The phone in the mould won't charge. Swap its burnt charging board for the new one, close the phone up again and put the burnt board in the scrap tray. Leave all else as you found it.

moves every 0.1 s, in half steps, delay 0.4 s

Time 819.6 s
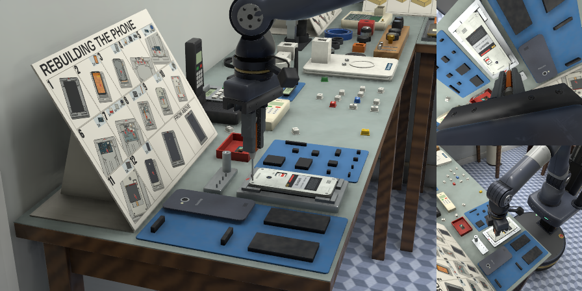C524 R514619510500600500446500416014e589525491

R502506500500612500500
R500504500500612500500
R500504500500614500500
R500504500498614500500
R500504500500614500500
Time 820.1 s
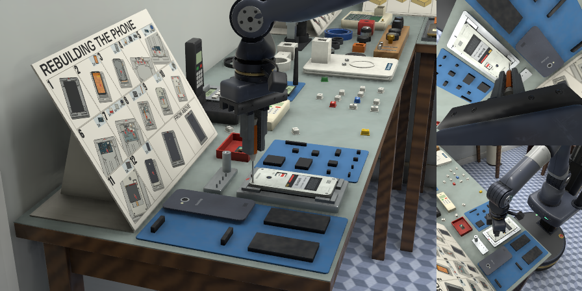C524 R515620510500600500416500446014e589525491

R498504500500614500500
R498504500500612500500
R500504502500614502500
R500504502500614502500
R500504502500614502500
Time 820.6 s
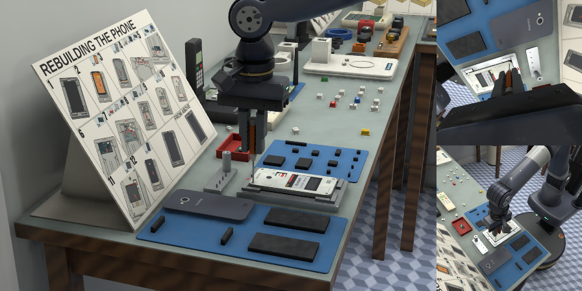C524 R514620509500600500411500546014e589525491

R500504502500614500500
R501504504500614502500
R501504504500612502500
R501504504500614502500
R502504502500614500500
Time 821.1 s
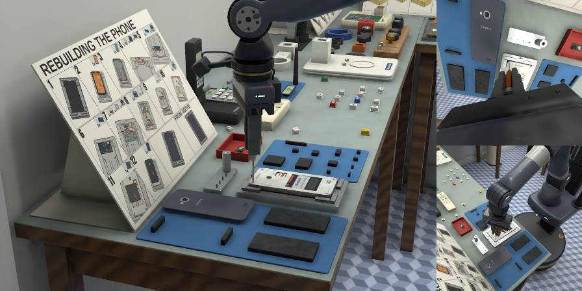C524 R514620510500600500495500600014e588525491

R502504502500612500500
R502504502500614500500
R502504502500614500500
R502504500500614500500
R502504500500614500500
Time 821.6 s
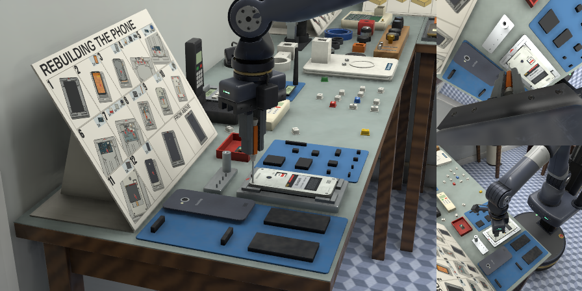C524 R514620510500600500584500554014e588525491

R502504500500612500500
R502504500500614502500
R502504500500614502500
R502504500500614500500
R502504500500614500500
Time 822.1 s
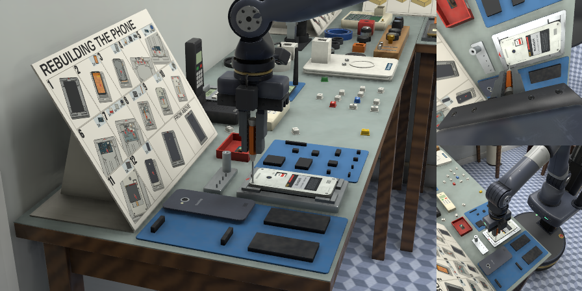C524 R514620510500600500589500454014e588525491

R502504500500588500500
R502504500500544500500
hold
hold
R502498500500502500500
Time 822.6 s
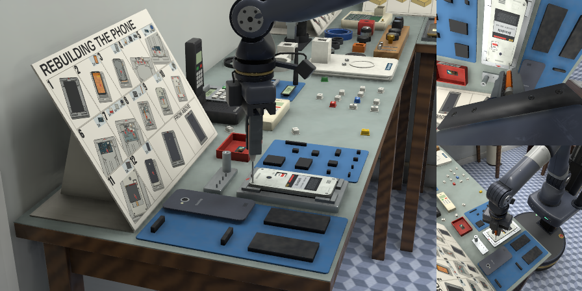C524 R515620510500600500507500400014e589525491

R502492500500494500500
R502492502500454500500
R500496502500412500500
R500498502500394500500
R500498502500390500500
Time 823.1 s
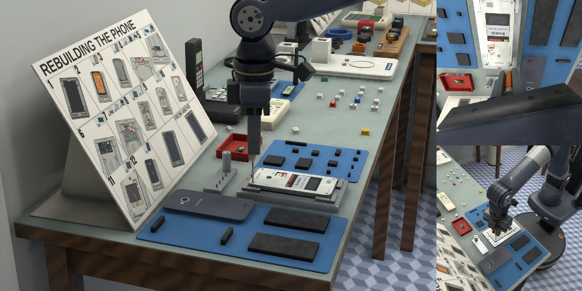C524 R515620510500600500497500400014e589525491

R502500502500388500500
R502500500500388500500
R500500500500388500500
R500498500500390500500
R502500500500390500500
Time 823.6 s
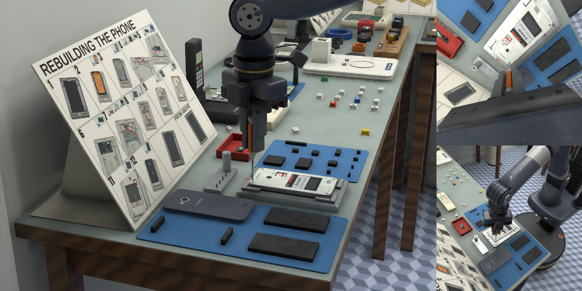C524 R514619510500600500573500432014e589525491

R502500500500390500500
R500498500500390500500
R500498500500388500500
R500498500500388500500
R502500500500388500500
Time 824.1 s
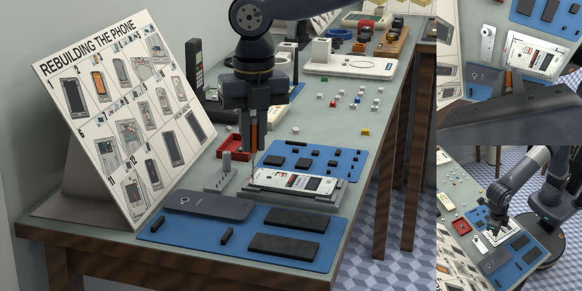C524 R514619510500600500596500529014e589525491

R502498500500390500500
R502498500500390500500
R502498500500390500500
R502500500500388500500
R502500500500390500500
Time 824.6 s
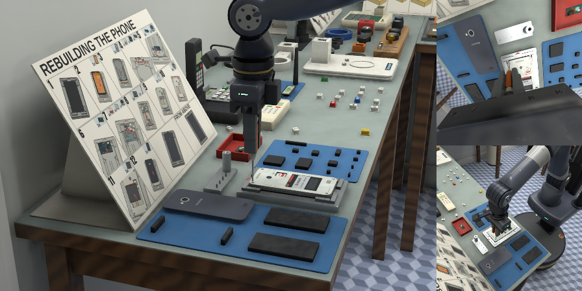C524 R514619510500600500522500598014e589525491

R502498500500390500500
R502498500500390500500
R502498500500388502500
R504498499500388502500
R504498501500390500500
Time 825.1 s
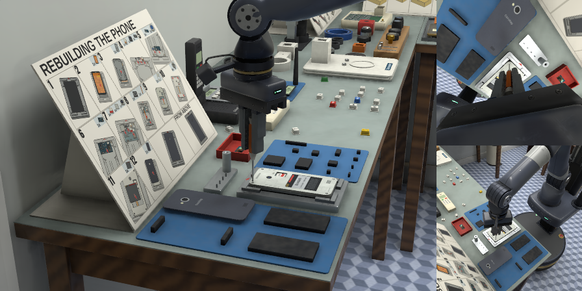C524 R514619509500600500427500568014e589525491

R502498502500388500500
R502498500500390500500
R502498500500390500500
R502500502500398500500
R502504502500436502500
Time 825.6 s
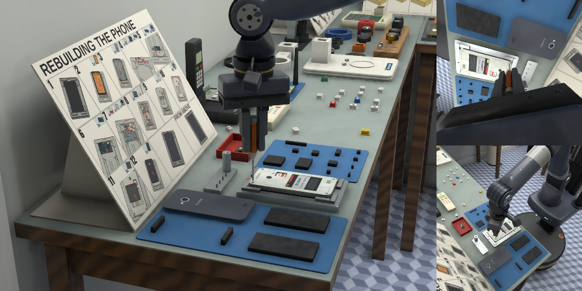C524 R514619509500600500405500470014e589525491

R502508502500486502500
R502506500500542500500
R500502500500588500500
R500502500500608500500
R500502500500612500500
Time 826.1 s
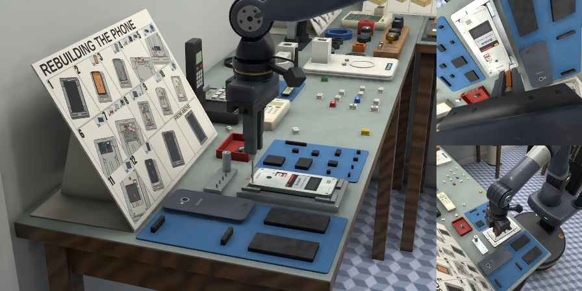C524 R515620509500600500454500411014e589525491

R500502500500614500500
R500502500500614500500
R500502500500612500500
R500502500500614500500
R500502502500614502500
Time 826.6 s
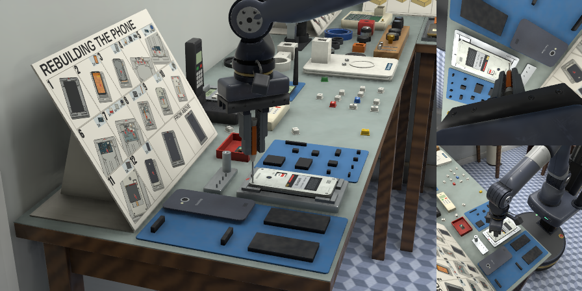C524 R514620509500600500403500475014e589525491

R500502502500612502500
R500502502500612500500
R500502502500614500500
R502502502500614502500
R502502502500614502500
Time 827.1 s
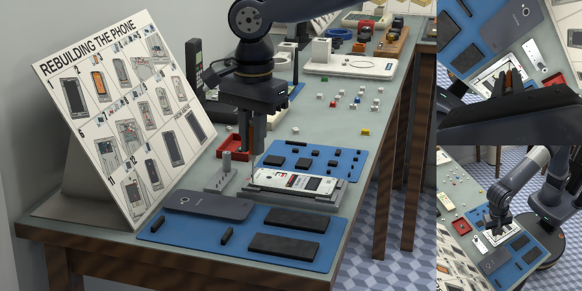C524 R514620509500600500429500571014e588525491

R500502502498614500500
R500502502498612500500
R502502502500612500500
R502504502500614500500
R502504502500614500500
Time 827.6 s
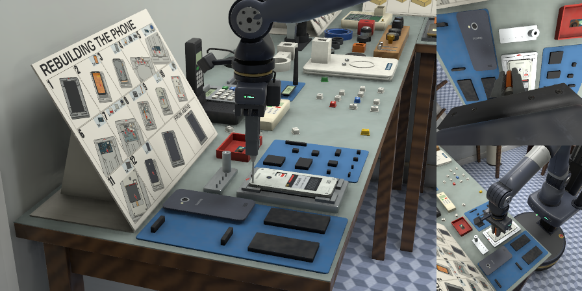C524 R514620510500600500527500596014e588525491

R502502502500614500500
R502502500500612502500
R502504500500612502500
R502504500500614500500
R502502500500612500500
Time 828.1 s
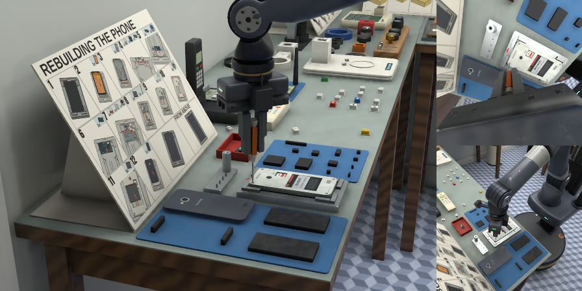C524 R514620510500600500597500525014e588525491

R502502500500612500500
R502502500500614500500
R502504500500614500500
R502504500500606502500
R502502500500566502500
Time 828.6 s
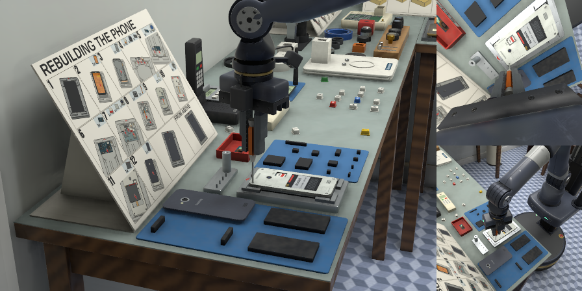C524 R514620510500600500571500429014e588525491

R502502502500524500500
hold
hold
R502498500
R502494500500494500500
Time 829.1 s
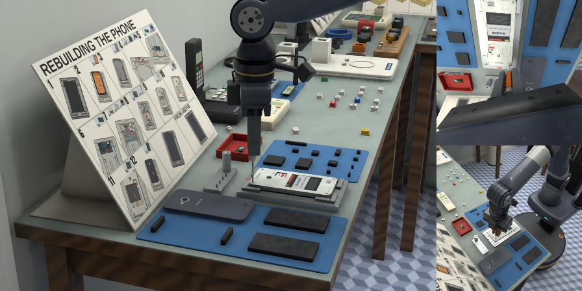C524 R515620510500600500497500400014e589525491

R502492502500454500500
R500494502500412500500
R500498502500394500500
R500500502500390500500
R500498502500390500500
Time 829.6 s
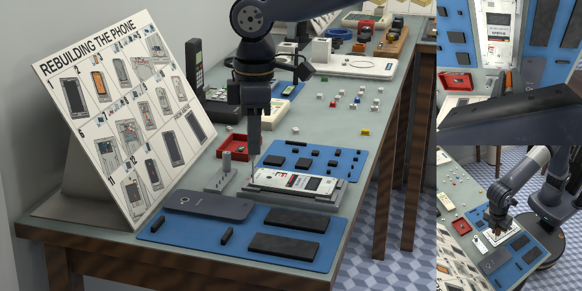C524 R515620510500600500503500400014e589525491

R500498502500388500500
R500498502500388500500
R502498502500390500500
R502500500500390500500
R500500500500390500500
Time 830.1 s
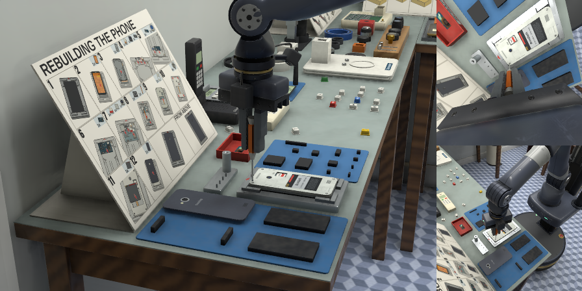C524 R514619510500600500586500449014e589525491

R500500500500390500500
R500498498500388500500
R502498498500388500500
R502498498500388500500
R502498500500390500500
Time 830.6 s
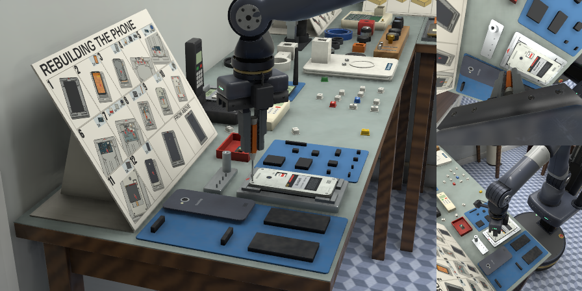C524 R514619510500600500587500548014e589525491

R502498500500388500500
R502500500500390500500
R504500497500390500500
R504498497500388500500
R502498500500388500500
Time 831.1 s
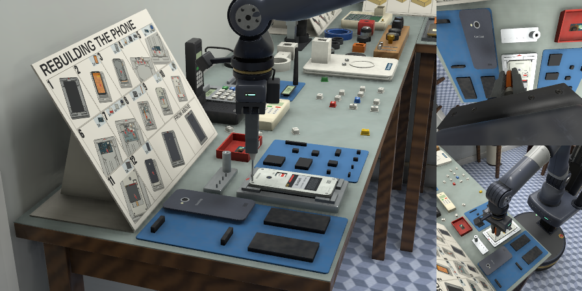C524 R514619510500600500502500600014e589525491

R502498502500390500500
R502498502500390502500
R504498499500388502500
R504498499500388500500
R502498502500388500500
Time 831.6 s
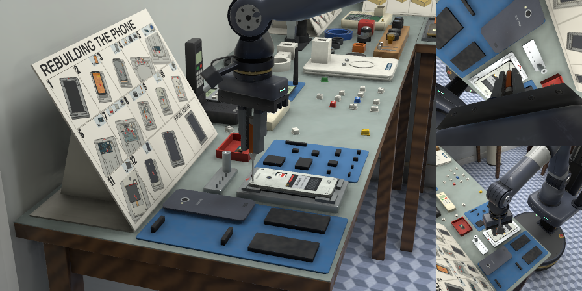C524 R514619509500600500415500552014e589525491

R502500502500390500500
R502500502500390500500
R502500500500396500500
R502504500500436502500
R502508500500484502500
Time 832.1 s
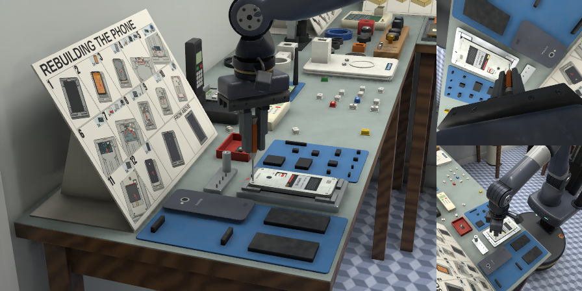C524 R514619509500600500413500451014e589525491

R502506500500542500500
R502506500500588500500
R502506500500610500500
R502506500500612500500
R500506500498612498500
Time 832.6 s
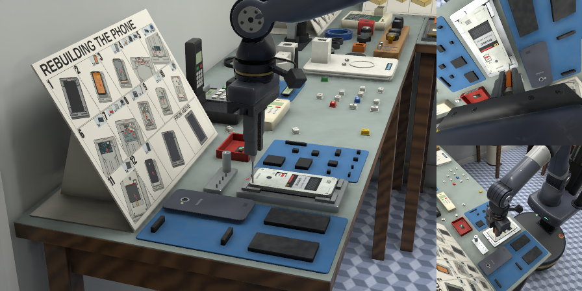C524 R515620509499600500450500413014e589525491

R500506500498614498500
R500506500500614500500
R500506500500614500500
R500506502498614500500
R500506502498614500500
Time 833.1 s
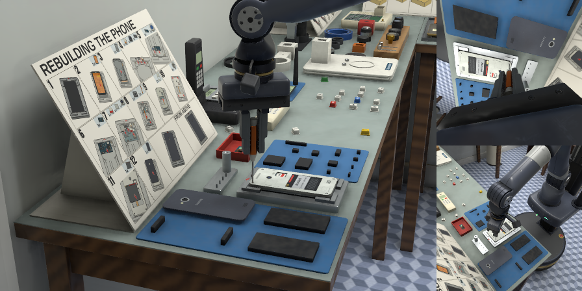C524 R514620509500600500400500495014e589525491

R500506502500614500500
R500506500500614500500
R500506502500612500500
R500506502498614500500
R500506502498616500500
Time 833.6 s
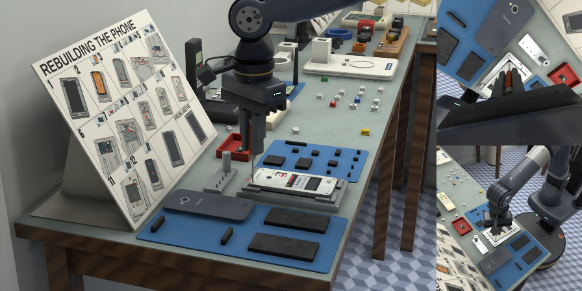C524 R514620510500600500446500584014e588525491

R502506502500614500500
R502506502500612500500
R502506502500612500500
R504506501500614500500
R504508501500614500500
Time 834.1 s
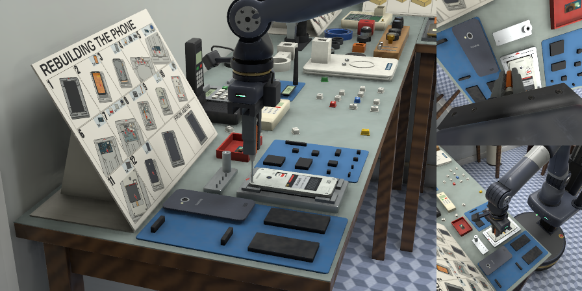C524 R514620510500600500546500589014e588525491

R504508501500614500500
R504508501500614500500
R504508499500612500500
R504508499500614500500
R504508499500614500500
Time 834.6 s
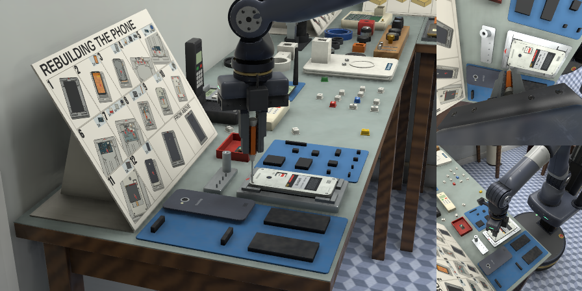C524 R514620510500600500600500504014e588525491

R504508499498614500500
R504508499498612500500
R502508500500606498500
R502508500500566498500
R502508500500524500500
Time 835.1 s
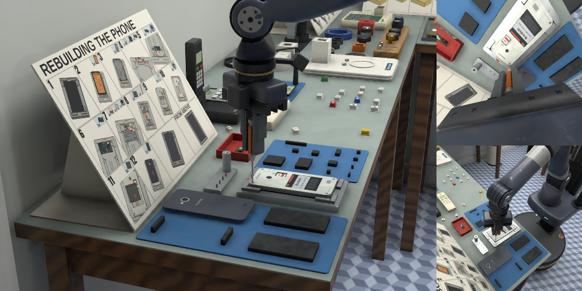C524 R514620510499600500554501416014e589525491

hold
hold
R502500502
R502494502500494498500
R500492502500454500500
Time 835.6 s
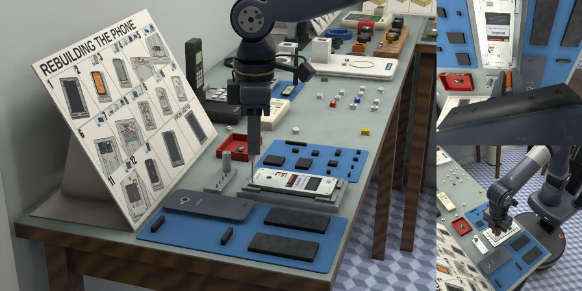C524 R515620510499600500496500400014e589525491

R500494500500412500500
R502496502500394500500
R500498502500390500500
R500498502500388500500
R500500500500388500500
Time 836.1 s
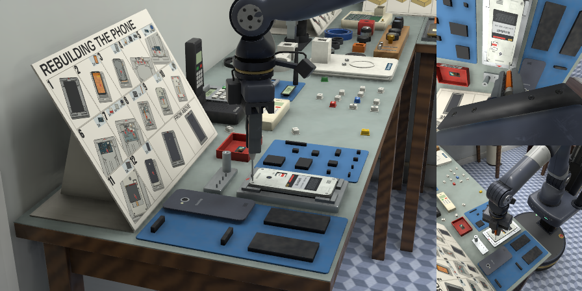C524 R514619510500600500520500402014e589525491

R502500500500388500500
R502500500500388500500
R500498500500390500500
R500498500500390500500
R502500500500390500500
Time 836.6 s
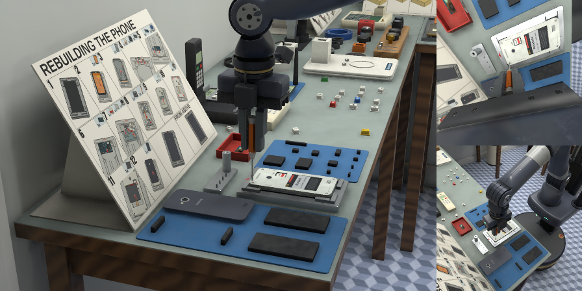C524 R514619510500600500595500468014e589525491

R502500500500388500500
R500500500500388500500
R500498500500388500500
R502498498500388500500
R504498497500388500500
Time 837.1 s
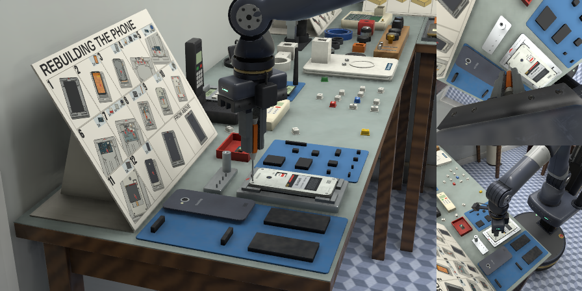C524 R514619510500600500576500565014e589525491

R502498498500390500500
R502498500500390500500
R502500500500390500500
R502500502500390502500
R502498500500388502500
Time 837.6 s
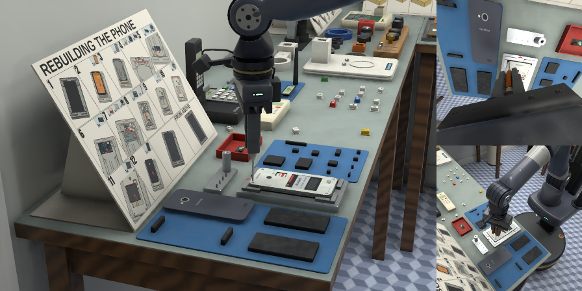C524 R514619509500600500481500598014e589525491

R504498499502390500500
R504498499502388500500
R504500501500390500500
R502500502500390500500
R502498502500388500500
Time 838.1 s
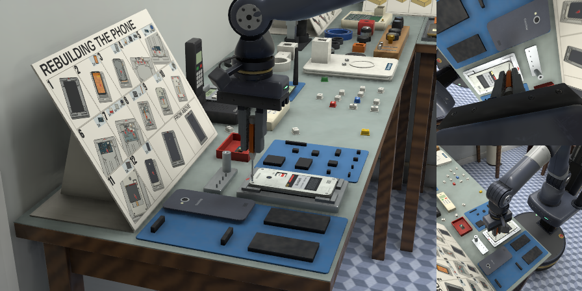C524 R514619509500600500405500532014e589525491

R502498502500388500500
R502500502500398500500
R502506500500436500500
R502510500500484500500
R500506500500542500500
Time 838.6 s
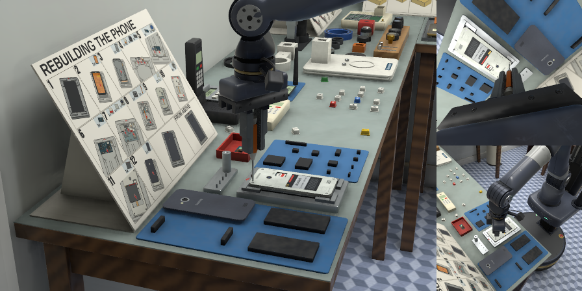C524 R515619509500600500424500434014e589525491

R500504500498588500500
R500504500498610500500
R502504500500612502500
R502502500500612500500
R500502500500614500500
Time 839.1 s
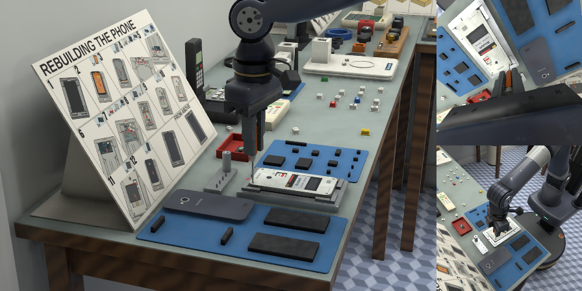C524 R514620509500600500436500423014e589525491

R500502500500616500500
R500502500500616500500
R500502502498614500500
R500502502498614500500
R500502502500616500500
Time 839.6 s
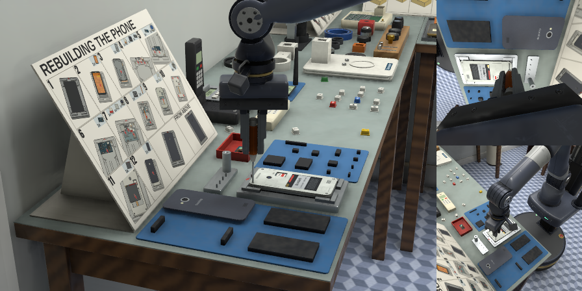C524 R514620509500600500401500516013e589525491

R500502502500616500500
R500502502500614500500
R502502502500616500500
R502502502500614500500
R504502501500616500500
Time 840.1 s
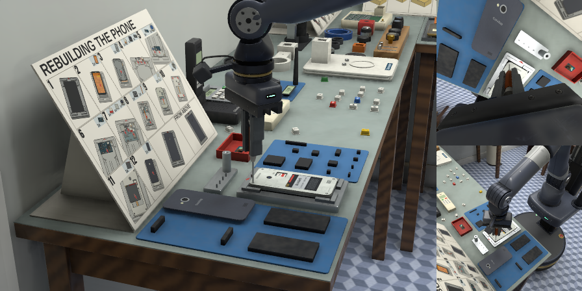C524 R514620509500600500464500593013e588525491

R502502502500616500500
R502502502500614502500
R502500500500616502500
R502502500498614500500
R502500500498614500500
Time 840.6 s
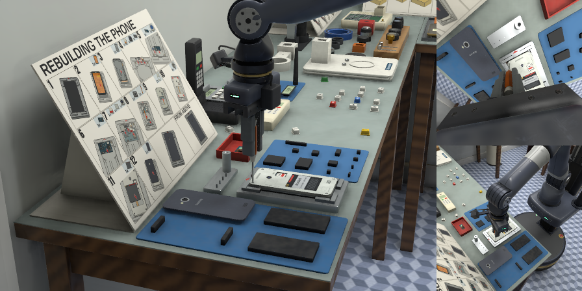C524 R514620510500600500563500578014e588525491

R502500502500614500500
R502500500500612502500
R502500500500612502500
R502500500500614500500
R502500500500614500500
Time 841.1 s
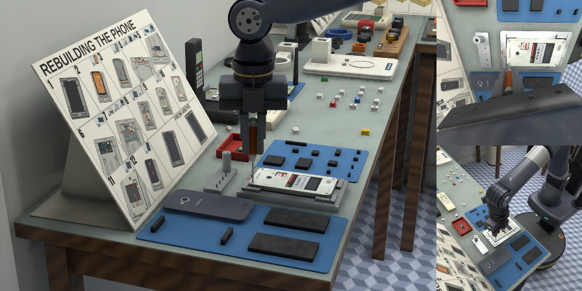C524 R514621510500600500599500484013e588525491

R502500500500614500500
R502500500500604500500
R502500500500568500500
hold
hold
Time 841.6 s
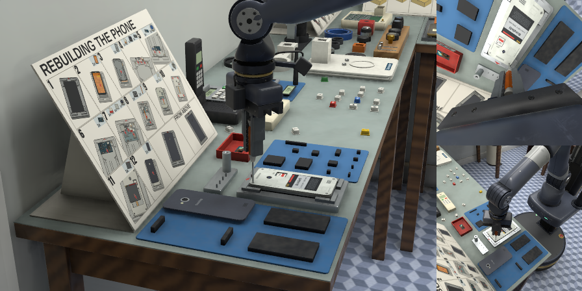C524 R514621510500600500536500407013e588525491

hold
hold
hold
R502498500498488500500
R500496500498470500500
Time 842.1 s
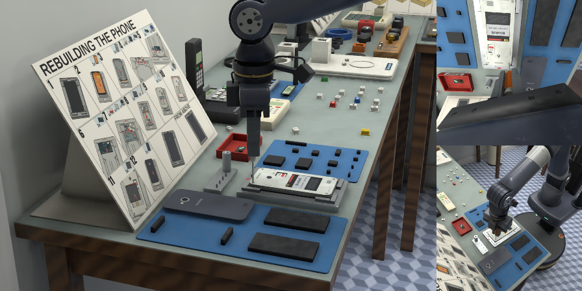C524 R514621510500600500497500400013e588525491

R500496500500450500500
R500494500500436500500
R500494502500420502500
R502494502498408502500
R502494502500400500500
